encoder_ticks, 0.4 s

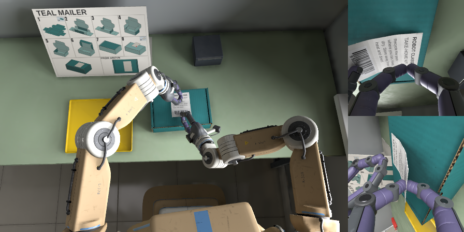R joints 92 9 -116 112 -29 -65 -29, 469 13 922, 78 41 -48, -52 -2 -85, 0, tips 0 -6 145, 0 5 145. L joints 106 -2 -129 51 -34 40 -10, 550 21 934, 10 -43 -89, 99 8 7, 0, tips 0 8 145, 0 -5 146. Torso joints 476. Base. Camera 158 55 1930, 30 -1 -96, -4 -100 0
3095,2154,729,3322,1717,1313,1714,0,0,-6,145,0,5,145,3250,2025,585,2630,1664,2504,1932,0,0,8,145,0,-5,146,476,0,0,2048

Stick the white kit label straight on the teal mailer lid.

3095,2155,727,3321,1721,1316,1713,0,0,13,134,0,-22,128,3250,2027,587,2632,1665,2500,1932,0,0,6,144,0,-2,145,476,0,0,2048
